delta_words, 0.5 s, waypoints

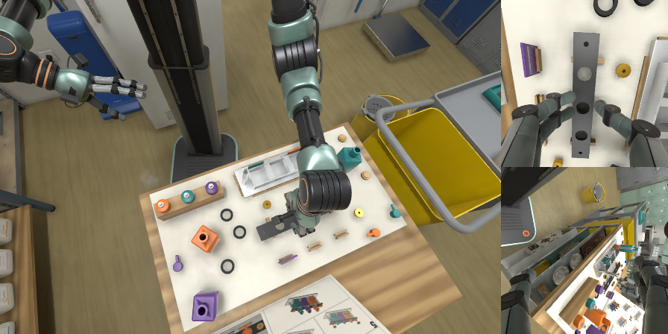R -292 496 374, 75 65 6, 65 -76 1, 126, tips 0 -75 146, 12 74 147, -12 74 147. L 147 604 108, 1 100 -1, -38 2 93, 24, tips 0 22 146, 12 -20 146, -12 -20 146. Base. Camera 692, 5 92 38, 100 -5 0

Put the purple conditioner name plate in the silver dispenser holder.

R right 0t500500500i500500500m500500500 L left 14 down 4 near 109 tipaway 1 close 1t500500500i500500500m500500500 B500500500
